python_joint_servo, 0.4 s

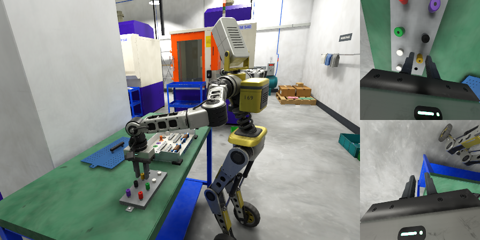R joints 79 94 -71 126 -85 96 -11, 300 -385 147, 0 0 -100, -68 73 0, 24. L joints 100 120 -106 88 85 -82 -103, 153 656 40, 1 0 -100, 95 32 1, 30. Torso joints 424. Base. Camera -376 1051 478, 60 -74 -32, -79 -61 -5
right.servo_j([1.379, 1.649, -1.243, 2.201, -1.476, 1.670, -0.189])
right.gripper.move(0.024)
left.servo_j([1.746, 2.098, -1.853, 1.528, 1.490, -1.432, -1.797])
left.gripper.move(0.030)
torso.move(0.424)
base.move(0.000, 0.000, 0.000)

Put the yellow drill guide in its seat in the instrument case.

left.servo_j([1.746, 2.098, -1.852, 1.528, 1.490, -1.433, -1.796])
left.gripper.move(0.000)
